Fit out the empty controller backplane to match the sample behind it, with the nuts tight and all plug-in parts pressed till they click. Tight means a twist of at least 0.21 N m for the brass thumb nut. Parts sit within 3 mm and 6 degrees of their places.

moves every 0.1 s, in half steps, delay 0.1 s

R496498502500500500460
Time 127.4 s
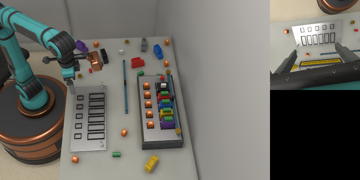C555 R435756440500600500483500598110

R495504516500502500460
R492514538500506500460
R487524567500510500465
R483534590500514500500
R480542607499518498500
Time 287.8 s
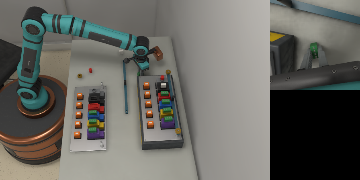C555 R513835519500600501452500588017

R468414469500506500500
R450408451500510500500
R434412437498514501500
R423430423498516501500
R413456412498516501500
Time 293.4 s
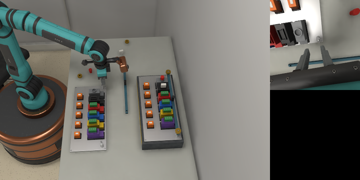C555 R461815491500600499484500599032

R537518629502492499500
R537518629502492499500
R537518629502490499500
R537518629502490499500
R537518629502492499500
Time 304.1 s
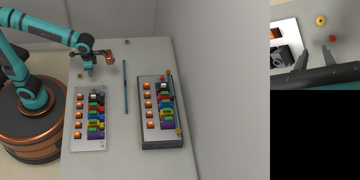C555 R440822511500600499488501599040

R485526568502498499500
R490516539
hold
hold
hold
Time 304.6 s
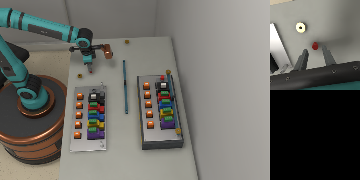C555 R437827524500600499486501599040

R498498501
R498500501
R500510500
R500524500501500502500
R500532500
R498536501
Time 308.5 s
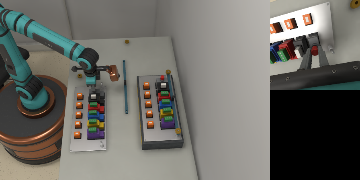C555 R448816477500600500494500600018

R498516501
R498522501
R498528501
R498526501
R498516501
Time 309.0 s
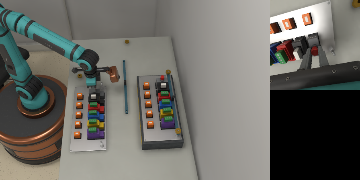C555 R448819477500600500494500600018

R498508501
R498502501
R498498501
R498494501
hold
hold
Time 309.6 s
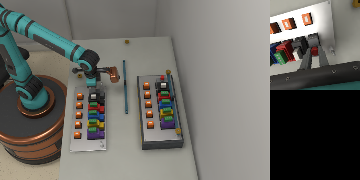C555 R448819477500600500494500600018

hold
hold
R498496501500500500516
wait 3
R498494501
R499474503
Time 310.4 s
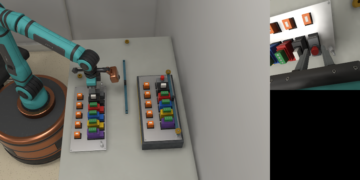C555 R448819477500600500494500600034

R505454506
R532450519
R565462534
R594490549
R608512557
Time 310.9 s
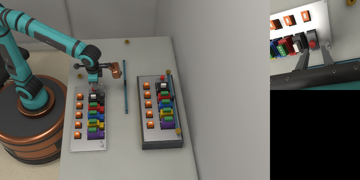C555 R453812480500600500494500600034

R611526560
R611532560
R608534557
R602534556
R587532548
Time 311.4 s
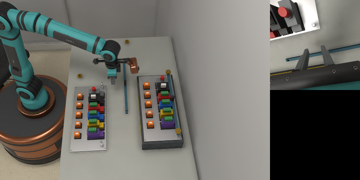C555 R476816491499600500494500600034

R571526538501500497500
R544516525
hold
hold
hold
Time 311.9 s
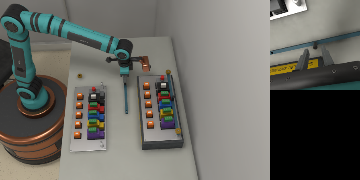C555 R490822499500600500494500600034

hold
R498512501
R498526501500498500500
R498536501
R498538501
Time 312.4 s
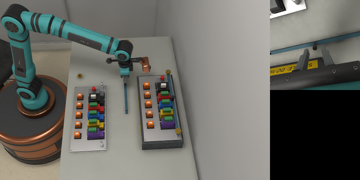C555 R490825499500600500494500600034

R498530501
R498522501
hold
hold
hold
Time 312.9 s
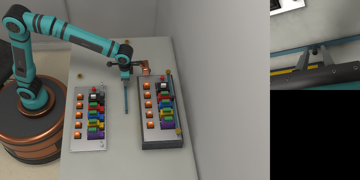C555 R490830499500600500493500600034

hold
R498496501500500500466
hold
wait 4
R495486498
R492464493
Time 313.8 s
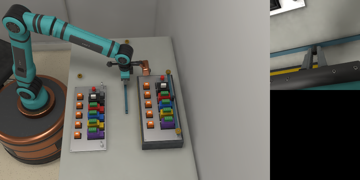C555 R490830499500600500493500600013

R481446472
R465444444
R448450416
R440456400
R437458393
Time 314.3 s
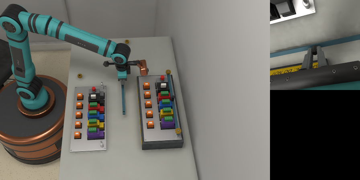C555 R486822491500600500493500600013

R435460390
R432462389
R432462389
R433462390
R434464392498502501500
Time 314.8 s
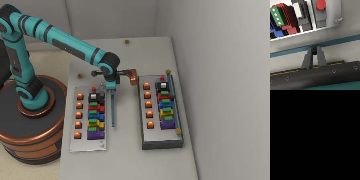C555 R473814468500600501493499600013

R440480400
R449500418
R464514442
hold
hold
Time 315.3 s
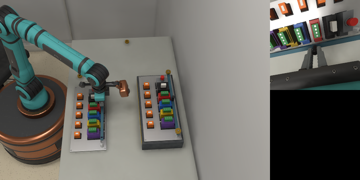C555 R461812448500600500494500600013

hold
hold
R497500499
R497504499
R498506501
R498508501
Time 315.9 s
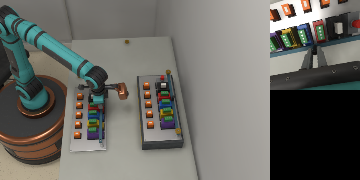C555 R460813447500600500494500600013

R498508501
R498510501
R496516502
R496522502
R496522502
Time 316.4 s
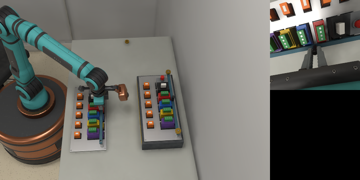C555 R460816447500600500494500600013

R498520501
R498516501
R498514501502500499500
hold
hold
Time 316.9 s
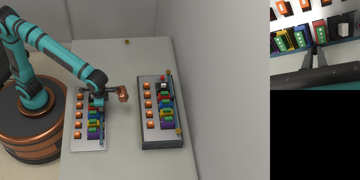C555 R460819447500600499494501600013

hold
R498494501
R496484502
R496464502
R498446501
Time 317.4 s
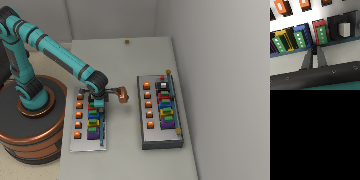C555 R460821447500600500494500600013

R498448501
R498464501
hold
R499490503
hold
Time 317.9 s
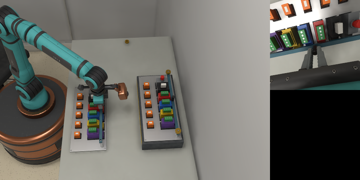C555 R460813446500600500494500600013

hold
hold
R496500502
R496504502501500502500
R496506502
R498508501
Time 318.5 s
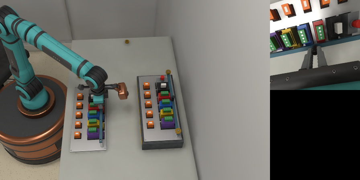C555 R460813447500600500494500600013

R498508501
R498510501
R496516502
R497520504
R497522504
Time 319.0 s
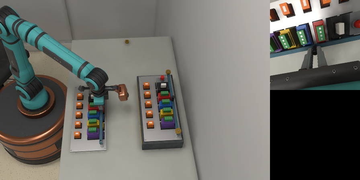C555 R460816447499600501494499600013

R498522501
R498516501
R498512501
R498508501
hold
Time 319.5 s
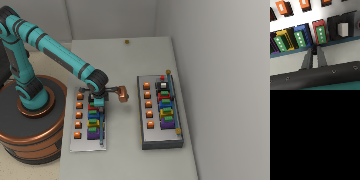C555 R460820447499600499494501600013

hold
R498502501
R498494501
R498474501
R498454501
R496450502
R496462502
R496478502
